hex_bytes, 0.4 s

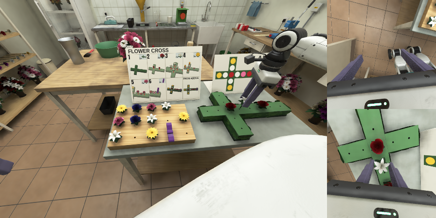R 399 360 397, 0 100 0, 30 0 96, 48. L -401 252 39, 0 100 0, 90 0 44, 128. Base. Head -26 46. Camera 427, 0 73 69, 100 0 0

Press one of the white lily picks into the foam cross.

7F580382A800800800B2D800800800800800800000800800800800800
